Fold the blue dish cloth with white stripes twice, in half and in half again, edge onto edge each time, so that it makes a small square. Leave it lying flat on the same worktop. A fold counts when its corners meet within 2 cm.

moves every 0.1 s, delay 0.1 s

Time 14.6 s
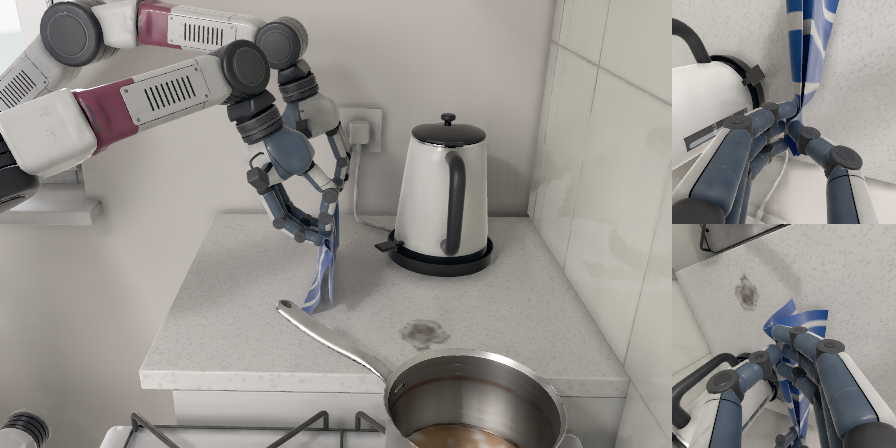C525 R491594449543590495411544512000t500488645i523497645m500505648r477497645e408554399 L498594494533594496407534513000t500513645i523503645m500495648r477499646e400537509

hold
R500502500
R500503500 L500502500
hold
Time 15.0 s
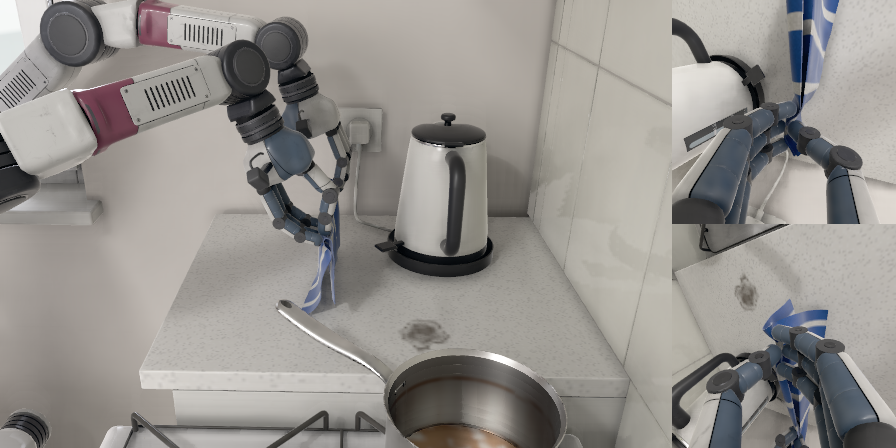C525 R491594449543590495411544512000t500488645i523497645m500505648r477497645e408554399 L498594494533594495407534513000t500513645i523503645m500495648r477499646e400537509

hold
hold
R500500500
hold
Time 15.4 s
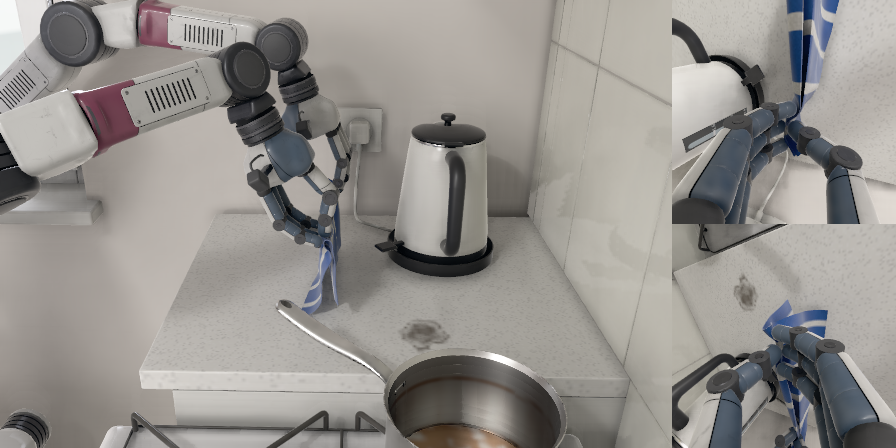C525 R491595449543590495411544512000t500488645i523497645m500505648r477497645e408555399 L498594494533594495407534513000t500513645i523503645m500495648r477499646e400537509

hold
hold
hold
hold
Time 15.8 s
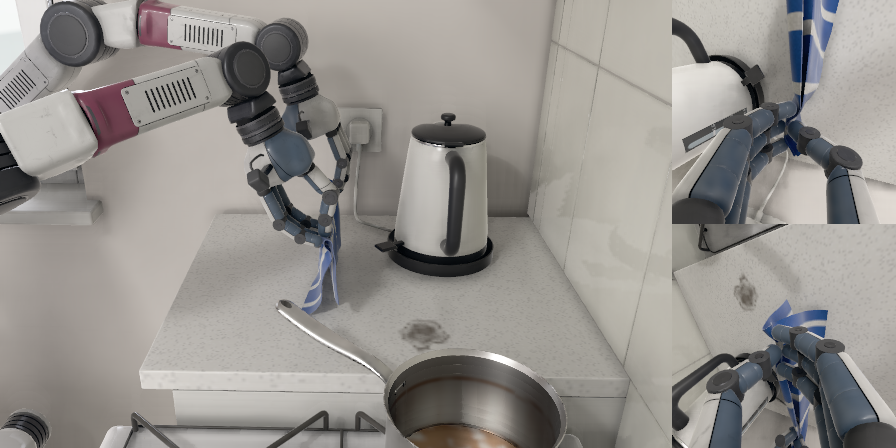C525 R491595449543590495411544512000t500488645i523497645m500505648r477497645e408555399 L498594494533594495407534513000t500513645i523503645m500495648r477499646e400537509

hold
R499496500 L499496500500500499500
R497485500500500499500e494491504 L498485500e495492500
R497476500500500498500e489486509 L497475500500500499500e494491499
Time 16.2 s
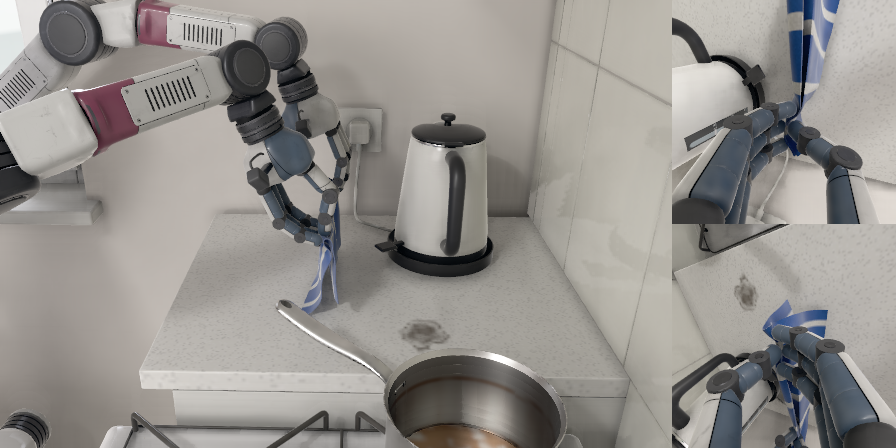C525 R491594449543590494411544512000t500488645i523497645m500505648r477497645e408554399 L498593494534594495407534513000t500513645i523503645m500495648r477499646e399537509

R497476500e488486513 L497475500e497494498
R501492500500500501500e494497515 L500493500e504503498
R507508500500500502500 L507510500500500502500e508509498
R506510500 L506510500
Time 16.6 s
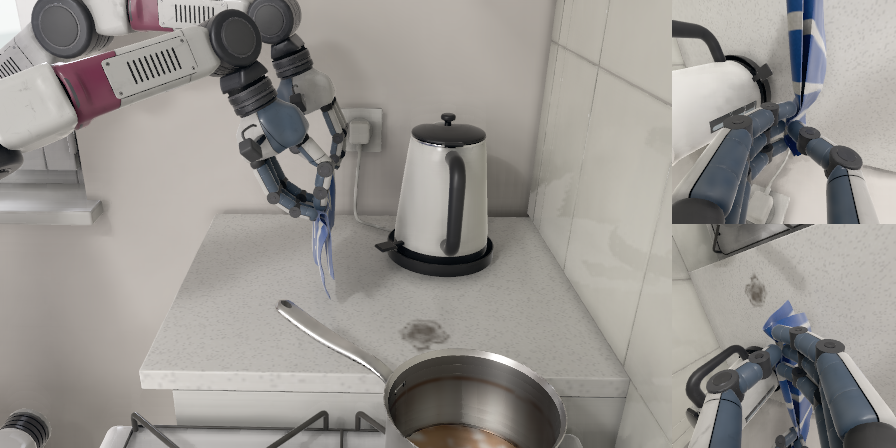C525 R490586449544590495411544512000t500488645i523497645m500505648r477497645e403549404 L497586494534594495407535513000t500513645i523503645m500495649r477499646e398534508

L501500500
hold
hold
hold
